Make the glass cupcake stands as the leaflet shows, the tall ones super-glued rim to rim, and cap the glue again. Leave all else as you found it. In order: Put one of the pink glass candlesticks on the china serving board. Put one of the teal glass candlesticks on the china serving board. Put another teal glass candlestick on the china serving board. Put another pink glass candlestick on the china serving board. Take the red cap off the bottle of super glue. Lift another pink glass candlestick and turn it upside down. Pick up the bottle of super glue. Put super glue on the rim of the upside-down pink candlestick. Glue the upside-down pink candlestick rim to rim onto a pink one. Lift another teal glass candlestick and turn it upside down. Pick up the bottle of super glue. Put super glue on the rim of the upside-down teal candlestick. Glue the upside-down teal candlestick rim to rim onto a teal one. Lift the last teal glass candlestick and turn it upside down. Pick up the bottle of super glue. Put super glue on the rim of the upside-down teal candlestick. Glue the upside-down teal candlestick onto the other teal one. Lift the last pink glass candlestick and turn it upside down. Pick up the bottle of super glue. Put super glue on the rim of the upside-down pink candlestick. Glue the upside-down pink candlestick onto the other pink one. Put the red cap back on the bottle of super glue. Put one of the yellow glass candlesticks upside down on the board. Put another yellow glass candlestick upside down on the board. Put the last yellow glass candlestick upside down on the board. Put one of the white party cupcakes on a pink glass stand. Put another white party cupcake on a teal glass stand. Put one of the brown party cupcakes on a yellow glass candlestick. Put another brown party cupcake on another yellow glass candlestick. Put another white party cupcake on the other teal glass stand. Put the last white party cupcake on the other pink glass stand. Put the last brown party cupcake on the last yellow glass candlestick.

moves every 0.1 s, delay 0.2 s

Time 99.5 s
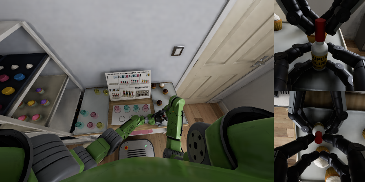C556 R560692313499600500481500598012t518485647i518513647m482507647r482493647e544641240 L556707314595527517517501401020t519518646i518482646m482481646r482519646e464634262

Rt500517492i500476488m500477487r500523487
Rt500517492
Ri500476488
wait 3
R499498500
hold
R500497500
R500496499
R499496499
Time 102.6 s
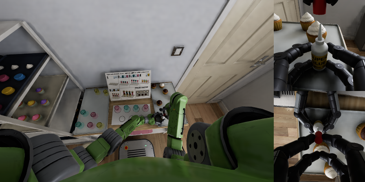C556 R560683313499600500482500598007t518487646i518511646m482505646r482495646e544639241 L557707314595527517517501401020t519518646i518482646m482481646r482519646e464634262

hold
Lt500494498i500510497m500509497r500490497
Lt500501500i500501500m500501500r500499500
Li500499500m500499500r500501500
Lt500501500i500498500m500499500r500502500
Lt500501500i500498500m500498500r500502500
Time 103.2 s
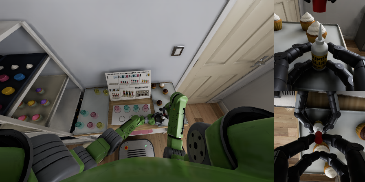C556 R560683313499600500481500598007t518487646i518511646m482505646r482495646e544639242 L556707314595527517517501401023t519519646i518481647m482480646r482520646e464634262

Lt500502500i500498500m500498500r500502500
Lt500509500i500491500m500491500r500508500
Lt500513500i500487500m500488500r500512500
hold
hold
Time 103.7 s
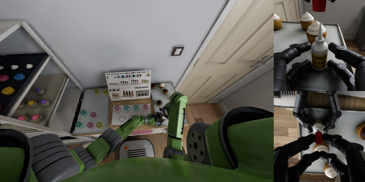C556 R560683313499600500481500598007t518487646i518511646m482505646r482495646e544639242 L556707314595527517517501401039t519528646i518473647m482472646r482527646e464634262

hold
hold
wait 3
Le495506494
hold
hold
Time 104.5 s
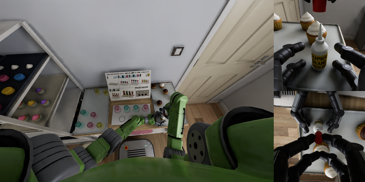C556 R560683313499600500481500598007t518487646i518511646m482505646r482495646e544640242 L557707314595527517517501401051t519533646i518466647m482466646r482534646e463635261

hold
hold
hold
R503499499 L498499499
R506499498 L495498498
R511500498 L491496497
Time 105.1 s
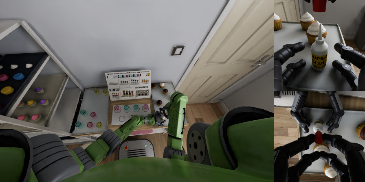C556 R560682313499600500481500598007t518487646i518511646m482505646r482495646e544639242 L556706314595527517517501401051t519533646i518466647m482466646r482534646e463634260

R516500497 L488495496
R522501496 L485493496
R526501496 L482492497
R527501497 L478490498500500501500
R527500498 L475488498
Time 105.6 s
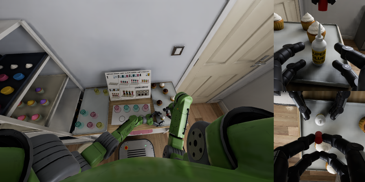C556 R569682312499600500481500598007t518487646i518511646m482505646r482495646e543639244 L551704313595527517517501401051t519533646i518466647m482466646r482534646e457634255

R527500497 L470485500500501502500
R527500496 L466482501500502503500
R527501495 L465481502499503503500
R527501496 L464481502499503503500
R528501496 L462482502499502505500
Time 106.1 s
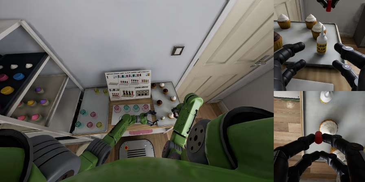C556 R583683311499600500481500598007t518487646i518511646m482505646r482495646e545639249 L535697313594531515515501401051t519533646i518466647m482466646r482534646e450629247

R526502496 L460483502499502506500
R522506497 L456484503499502508500
R516510498 L452485504499501511500
R509515498 L449485503499501513500
R504519499e499501499 L449486502498501513500
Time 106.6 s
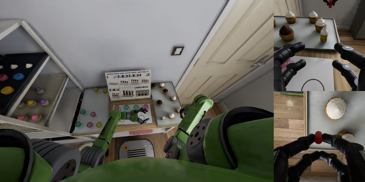C556 R597685310499600500481500598007t518487646i518511646m482505646r482495646e549639253 L514688314590542511512501401052t519533646i518466647m482466646r482534646e448621240

R501523499 L449487503498501513500
R501523499 L449487503498502514500
R500524500 L449488504498502514500
R500499499500500500500 L500500499500500500500
L521505497
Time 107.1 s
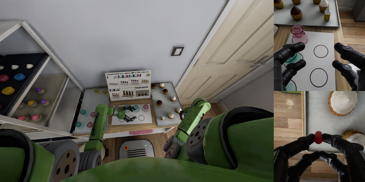C557 R600699309499600500481500598007t518487646i518511646m482505646r482495646e550643252 L487684315578563509511501401052t519533646i518466647m482466646r482534646e450616238

R499493499
R499500499
hold
hold
R499500500
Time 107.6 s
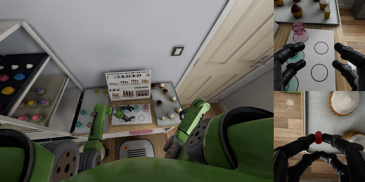C557 R600697309499600500481500598007t518487646i518511646m482505646r482495646e550643252 L490685315579561509511501401052t519533646i518466647m482466646r482534646e450617238

R499502500
R500506499
R500510499
R500514499
R499516500
R499516499
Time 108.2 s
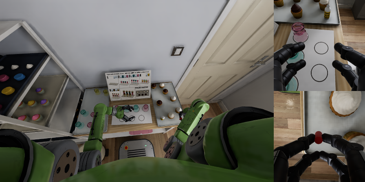C556 R599699310499600499482500598007t518487646i518511646m482505646r482495646e549642253 L489683316579561509510501401052t519533646i518466647m482466646r482534646e448615239

R499514499501500499500
R499511499
R499507499
R499503499
hold
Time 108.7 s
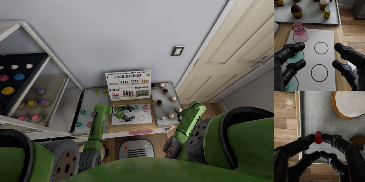C556 R598707310500600500482500598007t518487646i518511646m482505646r482495646e548643252 L489683315579561509510501401052t519533646i518466647m482466646r482534646e448615239

R500500499
hold
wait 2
R499500499
R499501499
hold
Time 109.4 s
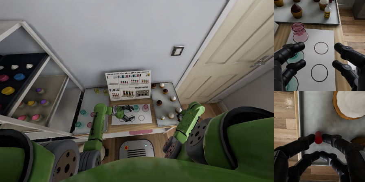C556 R598708309500600500482500598007t518487646i518511646m482505646r482495646e548643252 L489683316579561509510501401052t519533646i518466647m482466646r482534646e448615239

R500502499
R500502499
R500502499
R500502499
R500502499
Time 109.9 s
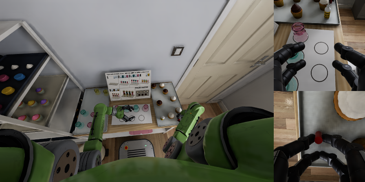C556 R598709309500600500482500598007t518488646i518511646m482505646r482495646e548643252 L489683316579561509510501401052t519533646i518466647m482466646r482534646e448615239

R500499499
hold
hold
hold
hold
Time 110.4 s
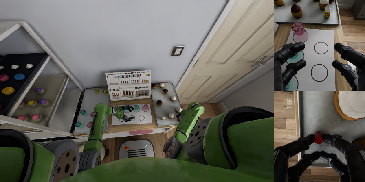C557 R600710309500600500481500598007t518488646i518511646m482505646r482495646e550644252 L490685315579561509511501401052t519533646i518466647m482466646r482534646e450617238

hold
Rt500512495i500482491m500483491r500517491
R499500500t500504499i500493498m500494498r500506498
Rt500499500i500501500m500501500r500499500
Rt500499500m500501500r500499500
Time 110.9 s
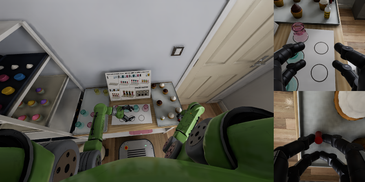C557 R600710309500600500481500598008t518487646i518511646m482505646r482495646e549644252 L490685315579561509511501401052t519533646i518466647m482466646r482534646e450617238

Rt500499499i500502499m500502499r500498499
Rt500498500i500502500
Rt500494500i500506500m500507500r500493500
Rt500491501i500508501m500512501r500488501
R500499499t500494500m500512501r500488501
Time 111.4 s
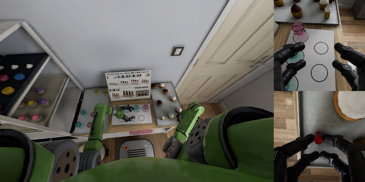C557 R600711309500600500481500598015t518483646i518514646m482509645r482491646e549644252 L490685315579561509511501401052t519533646i518466647m482466646r482534646e450617238

Rt500499500i500504500
hold
hold
hold
Re500499500 Le500508497
Re500498500 Le501517494
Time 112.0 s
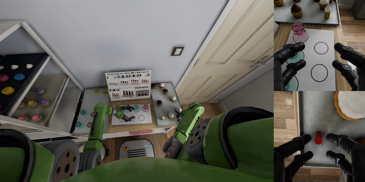C556 R598709309500600500482500598026t518479647i518521646m482521647r482479647e548643252 L489683316579561509510501401052t519533646i518466647m482466646r482534646e448615239

Re500498500 Le501521493
Re500498500 Le501520494
Re500498500 Le501520495
hold
hold
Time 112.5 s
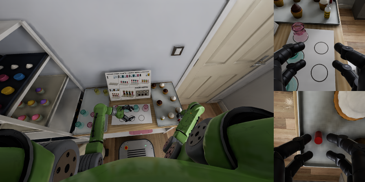C556 R598709309500600500482500598026t518479647i518521646m482521647r482479647e548641252 L489683316579561509511501401052t519533646i518466647m482466646r482534646e449625235

hold
hold
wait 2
Re500499500 Le500506498
Re500498500 Le500512497
Re500498500 Le500514497
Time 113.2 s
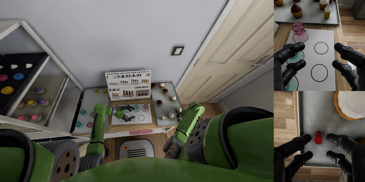C556 R598708309500600500482500598026t518479647i518521646m482521647r482479647e548641252 L489682316579561509510501401052t519533646i518466647m482466646r482534646e449626235

Re500498500 Le500513498
R500498499 L496499500500500501500
R500496500 L492498500500500502500
R500491500 L484497501500500505500
R500487499 L475496502499500507500
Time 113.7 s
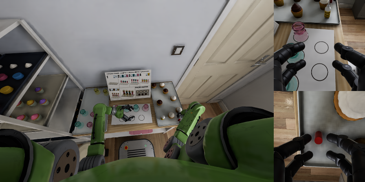C556 R599707309500600500482500598026t518479647i518521646m482521647r482479647e548639252 L487681316578562509511501401052t519533646i518466647m482466646r482534646e449630234

R499484498 L467494504499501510500
R500499499 L499500499500500500500
L514502497
hold
R500499500
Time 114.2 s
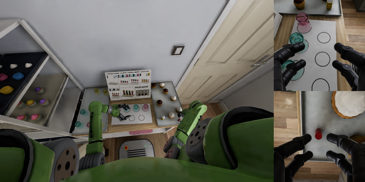C556 R599704309500600500481500598026t518479647i518521646m482521647r482479647e548639252 L482681316575566509511501401052t519533646i518466647m482466646r482534646e449629235

hold
hold
R500498499
R500496499
R499493499
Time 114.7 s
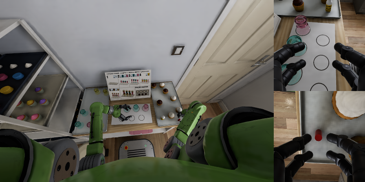C556 R598704309500600500481500598026t518479647i518521646m482521647r482479647e548639252 L482681316575566509511501401052t519533646i518466647m482466646r482534646e449629235

R499490499
R500488499
R500487499
R500486500
R500486500
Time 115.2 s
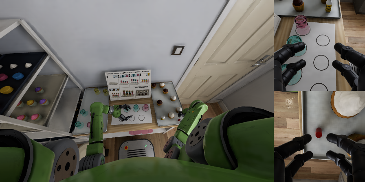C556 R598699309500600500482500598026t518479647i518521646m482521647r482479647e548638252 L482681316575566509511501401052t519533646i518466647m482466646r482534646e449629235

R500489499
R500493499
R500496499
hold
hold
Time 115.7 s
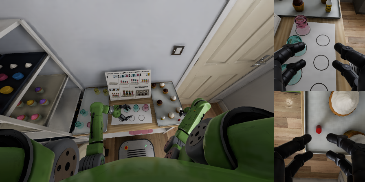C556 R599694309500600500481500598026t518479647i518521646m482521647r482479647e548637252 L482681316575566509511501401052t519533646i518466647m482466646r482534646e449629235

hold
R499500501 L500500500
R499500502 L500500502 B498500500
R499499504 L499499505 B495500500
R499499506 L499499507 B492500500
R499499508 L499499508 B490500500
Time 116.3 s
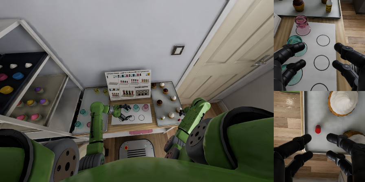C557 R600696309500600500481500598026t518479647i518521646m482521647r482479647e550638251 L483682316575566509511501401052t519533646i518466647m482466646r482534646e450630234

R499499510 L499499509 B488500500
R499499512 L498499512 B486500500
R498499514 L498500513 B485500500
R498499515 L498500514 B485500500
R498499515 L498499515 B485500500
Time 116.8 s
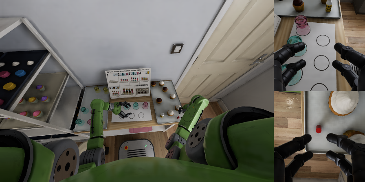C557 R598695311500600500481500598026t518479647i518521646m482521647r482479647e552637251 L482681318575565509510501401052t519533646i518466647m482466646r482534646e448630237

R498500514 L498499515 B484500500
R498499514 L498499514 B484500500
R499499513 L498499513 B486500500
R499499511 L498499511 B487500500
R498500510 L499500510 B489500500
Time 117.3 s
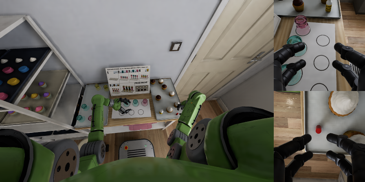C557 R598695322500600500481500598026t518479647i518521646m482521647r482479647e556637259 L482681328575565509511501401052t519533646i518466647m482466646r482534646e448630246

R498499509 L499500509 B490500500
R499499507 L499500506 B493500500
R500499504 L499499504 B495500500
R500499501 L499499501
hold
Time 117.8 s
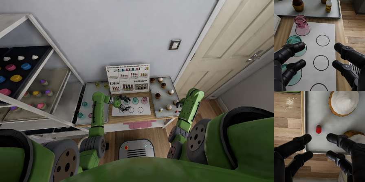C557 R600696327500600500482500598026t518479647i518521646m482521647r482479647e558638264 L484682335575565508510501400052t519533646i518466647m482466646r482534646e448631253

hold
hold
hold
hold
hold
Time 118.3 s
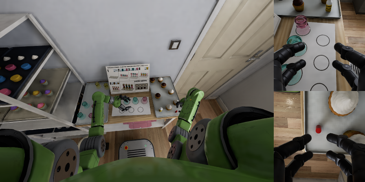C557 R600696327500600500482500598026t518479647i518521646m482521647r482479647e558638263 L484682335575566508510501400052t519533646i518466647m482466646r482534646e448631253

Re500503501 Le500502500
Re501506501 L500499499e500506500
R499498499e501510501 Le500510500
Re501512502 Le501512499
Re502512503 L499499499e500512500
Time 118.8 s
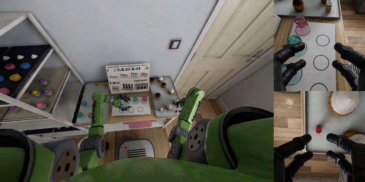C557 R596692329500600500481500598026t518479647i518521646m482521647r482479647e556636264 L480678335575566509511501401052t519533646i518466647m482466646r482534646e446630252

R500500499e502510503 Le500510500
Re502507503 Le500508502
Re501505502 Le499506502
Re501504502 Le499504502
Re501503502 L500500499e499503501
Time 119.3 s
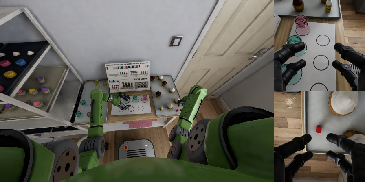C557 R596688326500600500482500598026t518479647i518521646m482521647r482479647e555637263 L480674334575566508510501400052t519533646i518466647m482466646r482534646e444631252

Re501502502 Le499503501
Re501502501 Le499502501
Re501502501 Le499502501
Re501502501 Le499502501
R499500500e501502501 Le499502501
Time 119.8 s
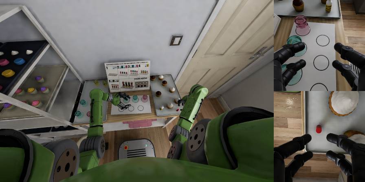C556 R603682331500600500482500598026t518479647i518521646m482521647r482479647e562633268 L486669338575566509510501401052t519533646i518466647m482466646r482534646e451626256

hold
hold
R500499499
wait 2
R502498499500499498500 L495499500500500501500
R505496500499497496500 L490498501500500503500
R509492501499493494500 L482497502499500506500
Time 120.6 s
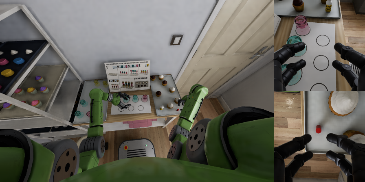C556 R603682331501600500481500598026t518479647i518521646m482521647r482479647e562633268 L486668338575566509510501401052t519533646i518466647m482466646r482534646e451626256

R514489502498491491500 L475497503499500508500
R518487502498489488500 L468496504499501511500
R520486502498487486500 L463496504499501513500
R521485502498486485500 L461493505499501513500
R521485501497486485500 L461493504498501513500
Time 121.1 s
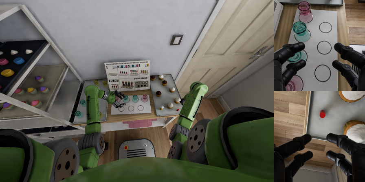C556 R612676332518598498465508593026t518479647i518521646m482521647r482479647e562632269 L472667340563577507510502400052t519533646i518466647m482466646r482534646e449623260

R520486501497487485500 L461493505498501513500
R519487502497487486500 L461493506498500514500
R518487505497486486500 L460494505499500514500
R517487507497486485500 L459495504499501514500
R515489508496487485500 L460497502498501513500
